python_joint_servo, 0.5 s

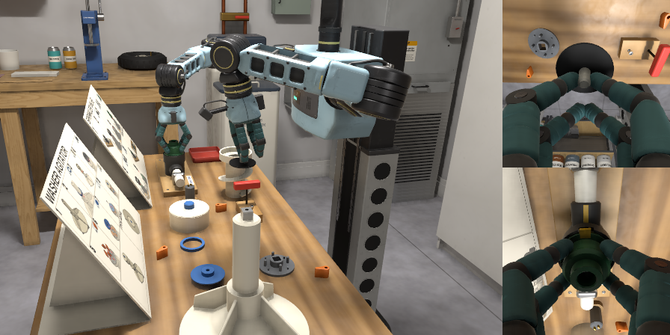R joints 96 34 -99 93 -85 84 59, 495 -120 105, -1 0 -100, -100 0 1, 24, tips 20 -20 130, 19 21 130, -19 22 131, -19 -21 131. L joints 126 72 -111 112 -67 108 -49, 372 319 230, -21 0 -98, 0 -100 0, 7, tips 19 10 130, 19 -14 131, -19 -7 130, -19 4 130. Torso joints 626. Base. Camera 636 1230 568, -26 -89 -37, -96 27 2
right.servo_j([1.681, 0.590, -1.734, 1.628, -1.480, 1.464, 1.027])
right.gripper.move(0.024)
right.move_thumb(0.020, -0.020, 0.130)
right.move_index(0.019, 0.021, 0.130)
right.move_middle(-0.019, 0.022, 0.131)
right.move_ring(-0.019, -0.021, 0.131)
left.servo_j([2.208, 1.248, -1.933, 1.953, -1.164, 1.883, -0.848])
left.gripper.move(0.007)
left.move_thumb(0.019, 0.010, 0.130)
left.move_index(0.019, -0.014, 0.131)
left.move_middle(-0.019, -0.007, 0.130)
left.move_ring(-0.019, 0.004, 0.130)
torso.move(0.626)
base.move(0.000, 0.000, 0.000)

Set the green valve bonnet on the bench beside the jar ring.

right.servo_j([1.691, 0.589, -1.727, 1.628, -1.471, 1.476, 1.028])
right.gripper.move(0.009)
right.move_thumb(0.019, -0.003, 0.124)
right.move_index(0.019, -0.006, 0.118)
right.move_middle(-0.019, -0.006, 0.118)
right.move_ring(-0.019, 0.007, 0.118)
left.gripper.move(0.000)
left.move_thumb(0.019, 0.004, 0.128)
left.move_index(0.019, -0.004, 0.127)
left.move_middle(-0.019, 0.001, 0.126)
left.move_ring(-0.019, -0.004, 0.126)
